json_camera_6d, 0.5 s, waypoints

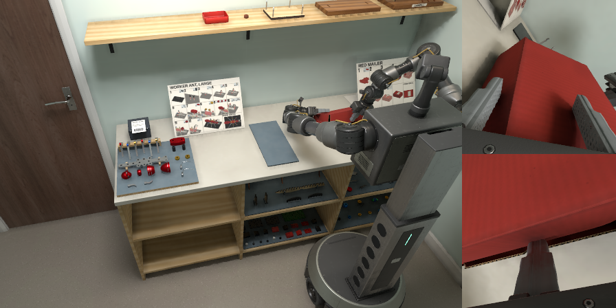R 687 -198 1902, -24 58 78, 96 0 30, 0. L 552 -248 1999, 99 -3 17, 16 -8 -98, 80. Base. Camera 2037, 0 -75 -66
{"right": {"position": [0.687, -0.198, 1.902], "rotation": [-0.172, -0.815, 0.553, 0.955, -0.001, 0.297], "gripper": 0.000}, "left": {"position": [0.552, -0.248, 1.999], "rotation": [-0.047, -0.996, 0.073, 0.164, -0.080, -0.983], "gripper": 0.080}, "base": [0.000, 0.000, 0.000]}

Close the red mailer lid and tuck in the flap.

{"right": {"position": [0.686, -0.200, 1.907], "rotation": [-0.170, -0.818, 0.550, 0.955, 0.000, 0.296], "gripper": 0.000}, "left": {"position": [0.553, -0.247, 1.999], "rotation": [-0.045, -0.996, 0.079, 0.160, -0.085, -0.984], "gripper": 0.080}, "base": [0.000, 0.000, 0.000]}
